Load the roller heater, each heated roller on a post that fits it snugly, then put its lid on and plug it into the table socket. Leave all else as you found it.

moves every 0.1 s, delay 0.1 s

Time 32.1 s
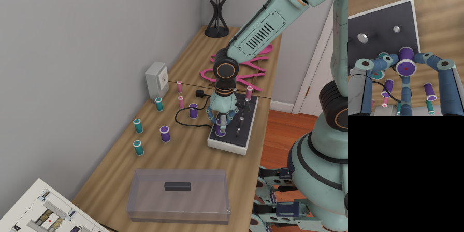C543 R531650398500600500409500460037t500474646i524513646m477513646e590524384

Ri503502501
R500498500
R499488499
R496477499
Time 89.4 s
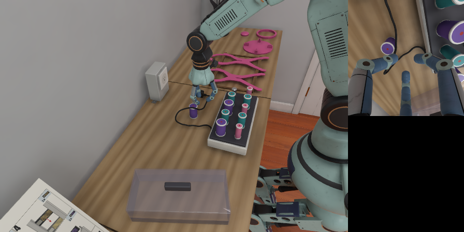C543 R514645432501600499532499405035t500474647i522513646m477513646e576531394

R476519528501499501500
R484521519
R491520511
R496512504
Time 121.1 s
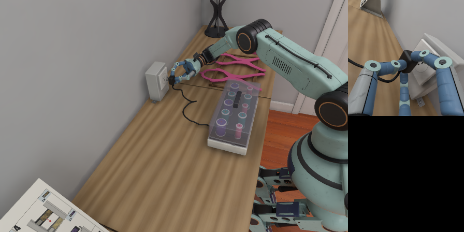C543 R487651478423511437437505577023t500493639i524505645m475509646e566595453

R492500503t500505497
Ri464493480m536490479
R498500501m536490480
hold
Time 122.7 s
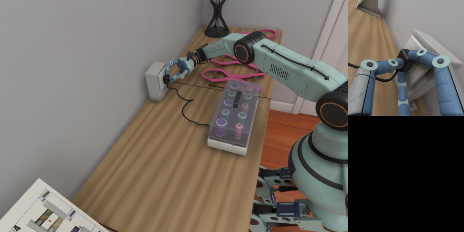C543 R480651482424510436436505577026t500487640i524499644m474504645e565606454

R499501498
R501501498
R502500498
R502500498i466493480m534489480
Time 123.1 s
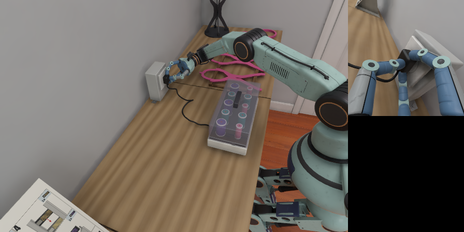C543 R481651481423510437437505577024t500490640i524501645m475506646e565603454

hold
Rt500508496m534487479
hold
Rt500506497i473493486m527489486
Rt500502499i490497497m510496497
Rt500499500i501500500m499500500
Rt500497500i502501500m498501500
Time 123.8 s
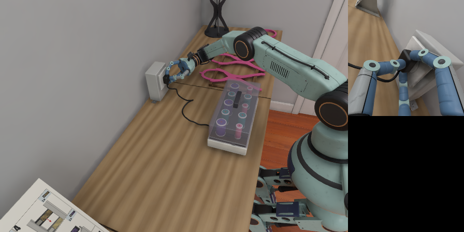C543 R481651481423510437437505578025t500491640i525503645m474508646e565602453

Rt500495500i504502499m496502499
Rt500480504i508509500m492509499
Rt500480505i507514501m493510500
Rt500483505i503511502m498507501
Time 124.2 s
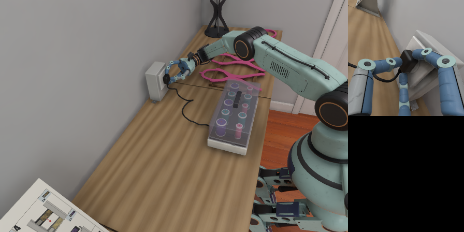C543 R481651481423510437437505577042t500478642i530508645m469513646e565602453

Rt500491503i502506501m502502501
Ri501506501m503500500
R500500502i501507501m502500500
R509499506t500499500i500511501
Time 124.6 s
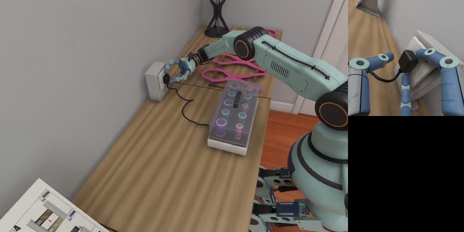C543 R482651481423510437437505577053t500466646i532511646m469517647e565602453

R519497511t500499500i500512501
R529491511
R533484507i500499500
R533479502i500496500
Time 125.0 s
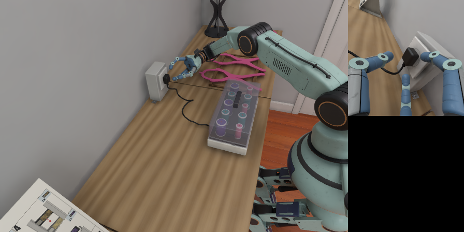C543 R491648484423510437437505578057t500465646i531522647m469518647e569598455

R531477498
R525479497
R518484497
R510491499
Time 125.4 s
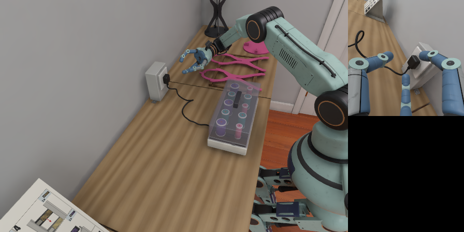C543 R503639483423510437438505578056t500465646i532518647m469518647e574585454

hold
R500500500
hold
hold
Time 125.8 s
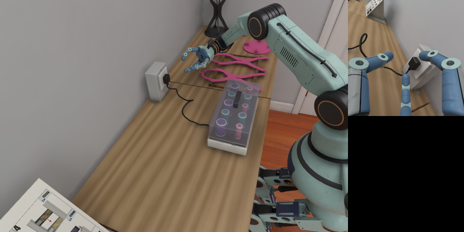C543 R505638483423510437437505578055t500465646i531518647m469518647e575582454

hold
hold
hold
hold
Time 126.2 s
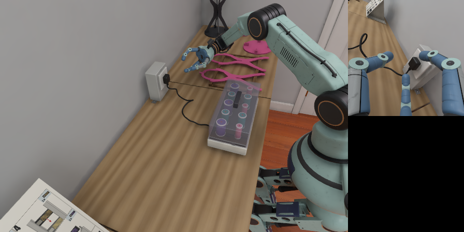C543 R505638483423510437437505577055t500465646i531518647m469518647e575583454

hold
hold
hold
hold
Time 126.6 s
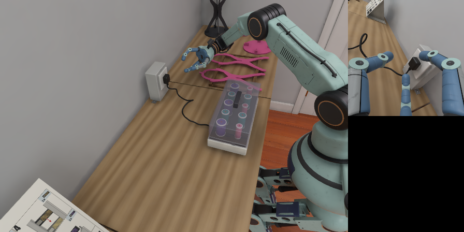C543 R505638483423510437437505577055t500465646i531518647m469518647e575583454

done
